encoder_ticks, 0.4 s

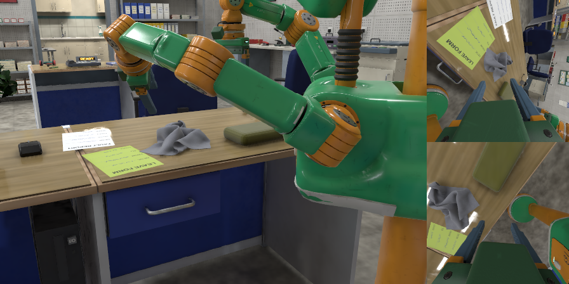R joints 153 35 -126 80 -44 106 -40, 331 -200 315, -2 -1 -100, -97 26 2, 60. L joints 123 18 -115 51 -18 67 -139, 478 -20 323, 17 -76 -63, 22 -60 77, 56. Torso joints 580. Camera 67 771 476, 30 -91 -29, -95 -31 -1
3789,2449,610,2963,1549,3258,1590,60,3446,2252,743,2623,1838,2809,469,56,580

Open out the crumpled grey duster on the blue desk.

3751,2468,581,2944,1515,3218,2099,53,3311,2283,793,2736,1942,2511,549,48,579
